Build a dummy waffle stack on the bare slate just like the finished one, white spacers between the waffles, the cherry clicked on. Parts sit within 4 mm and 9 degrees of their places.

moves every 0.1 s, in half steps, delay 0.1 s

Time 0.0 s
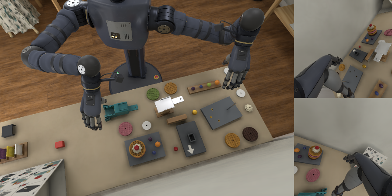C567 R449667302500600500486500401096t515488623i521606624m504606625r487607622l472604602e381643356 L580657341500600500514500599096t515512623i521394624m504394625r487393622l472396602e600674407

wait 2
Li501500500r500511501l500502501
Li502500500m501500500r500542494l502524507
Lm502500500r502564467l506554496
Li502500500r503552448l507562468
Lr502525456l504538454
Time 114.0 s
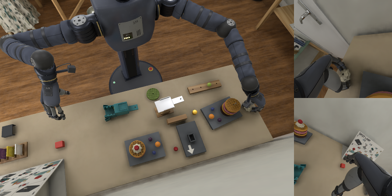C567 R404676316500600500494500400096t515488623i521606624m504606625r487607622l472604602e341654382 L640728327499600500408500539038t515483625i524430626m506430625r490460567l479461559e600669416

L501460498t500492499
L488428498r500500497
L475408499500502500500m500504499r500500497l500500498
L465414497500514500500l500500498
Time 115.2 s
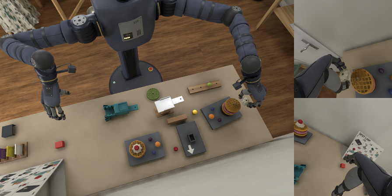C567 R404676316500600500494500400096t515488623i521606624m504606625r487607622l472604602e341654382 L616694325501600500434501575036t515481624i524431625m506430625r490459558l478460552e604657424

L463494497502520501500
L477512498500512500500
L492520499
L500518500499500502500
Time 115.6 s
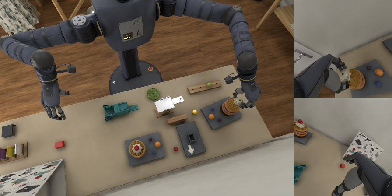C567 R404676316500600500495500400096t515488623i521606624m504606625r487607622l472604602e341654382 L608692324501600500446500584036t515481624i524431625m506430625r490458558l478459552e604657424

hold
hold
hold
L502504501
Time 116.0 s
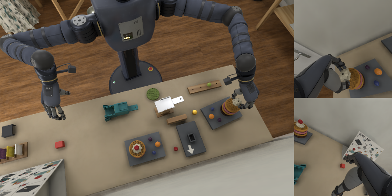C567 R404676316500600500495500400096t515488623i521606624m504606625r487607622l472604602e341654382 L608694324500600500447500585036t515481624i524431625m506430625r490458558l478459552e604658424

L501508503
L501512503
L500512500
hold
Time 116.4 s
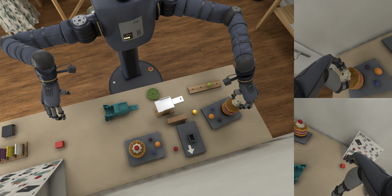C567 R404676316500600500495500400096t515488623i521606624m504606625r487607622l472604602e341654382 L608696324500600500446500584036t515481624i524431625m506430625r490458558l478459552e604659425

hold
hold
L500502500
L500504500
hold
